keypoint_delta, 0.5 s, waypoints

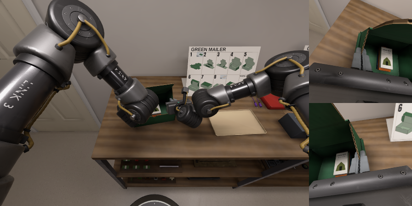R 93 513 471, -19 49 85, 98 -1 22, 2. L -112 497 424, -15 66 74, 98 0 20, 2. Base. Head 0 49. Camera 627, 0 75 66, 100 0 0

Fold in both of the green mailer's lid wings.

R503503503503499501494499499 L500503500539498511461497495 B500500500
